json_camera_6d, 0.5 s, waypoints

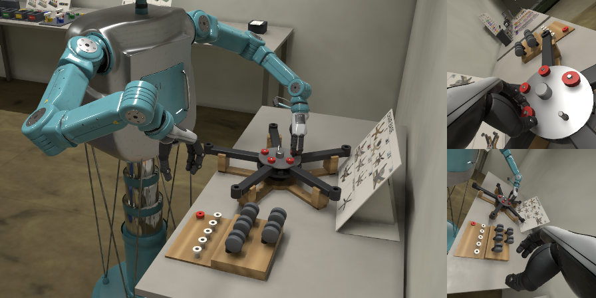R -99 50 1151, -2 89 46, 77 -27 57, 46, tips 15 16 125, 23 77 125, 6 77 126. L 258 8 1819, -1 89 46, -2 -46 89, 15, tips 23 -28 124, 25 -62 126, 5 -55 124. Base. Camera 941, 2 -89 -46
{"right": {"position": [-0.099, 0.050, 1.151], "rotation": [-0.634, -0.366, 0.681, 0.773, -0.273, 0.573], "gripper": 0.046, "thumb": [0.015, 0.016, 0.125], "index": [0.023, 0.077, 0.125], "middle": [0.006, 0.077, 0.126]}, "left": {"position": [0.258, 0.008, 1.819], "rotation": [-1.000, -0.003, -0.022, -0.018, -0.459, 0.888], "gripper": 0.015, "thumb": [0.023, -0.028, 0.124], "index": [0.025, -0.062, 0.126], "middle": [0.005, -0.055, 0.124]}, "base": [0.000, 0.000, 0.000]}

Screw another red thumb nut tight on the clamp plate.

{"right": {"position": [-0.100, 0.050, 1.151], "rotation": [-0.634, -0.366, 0.681, 0.773, -0.274, 0.572], "gripper": 0.046, "thumb": [0.015, 0.016, 0.125], "index": [0.023, 0.077, 0.125], "middle": [0.006, 0.077, 0.126]}, "left": {"position": [0.251, 0.009, 1.818], "rotation": [-0.984, -0.099, 0.147, 0.176, -0.448, 0.877], "gripper": 0.001, "thumb": [0.008, -0.053, 0.114], "index": [0.022, -0.045, 0.119], "middle": [0.006, -0.046, 0.120]}, "base": [0.000, 0.000, 0.000]}
